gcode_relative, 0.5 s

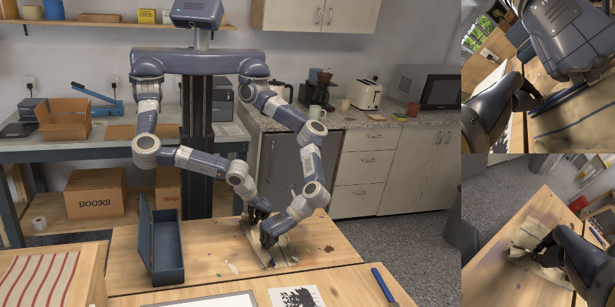R 436 148 46, 1 -14 -99, -7 99 -14, 0, tips 15 39 125, 18 53 126, 7 45 63, -10 43 56, -22 41 51. L 558 153 45, 1 -14 -99, -6 99 -14, 0, tips 15 -41 126, 17 -54 126, 6 -45 63, -10 -43 56, -22 -42 51. Base. Camera 1336 -169 777, -87 21 -44, 21 98 5

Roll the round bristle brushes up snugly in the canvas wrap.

T1 G91 G1 X0.0 Y0.0 Z0.0 A0.0 B0.0 C0.0 S0.3
